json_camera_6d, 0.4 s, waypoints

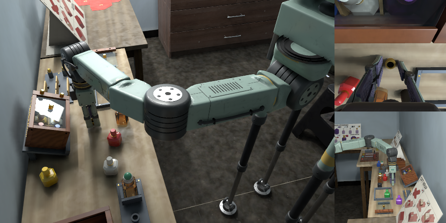R -256 21 956, -1 73 69, -25 -67 70, 37. Camera 699, 0 -72 -69
{"arm": {"position": [-0.256, 0.021, 0.956], "rotation": [-0.968, 0.167, -0.185, -0.249, -0.668, 0.701], "gripper": 0.037}}

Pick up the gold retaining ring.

{"arm": {"position": [-0.257, 0.024, 0.958], "rotation": [-0.968, 0.167, -0.186, -0.249, -0.668, 0.701], "gripper": 0.037}}
